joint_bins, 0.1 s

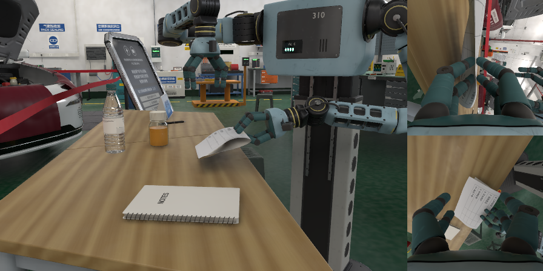R joints 86 72 -75 139 -82 98 90, 322 -223 216, 0 0 -100, -92 39 0, 84, tips 19 -50 131, 19 50 131, -19 50 131, -19 -49 131. L joints -5 28 -63 124 -35 -28 -136, 328 -96 84, 65 -72 -25, 17 -19 97, 0, tips 19 9 132, 19 -6 132, -19 -5 132, -19 11 131. Torso joints 650. Camera 1150 407 276, -77 -60 -20, -61 79 -1

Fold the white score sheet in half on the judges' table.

128 127 127 129 127 127 143 195 128 128 128 128 128 128 128 128 128 128 128 128 116 127 137 122 115 141 135 0 128 128 128 128 128 128 128 128 128 128 128 128 128
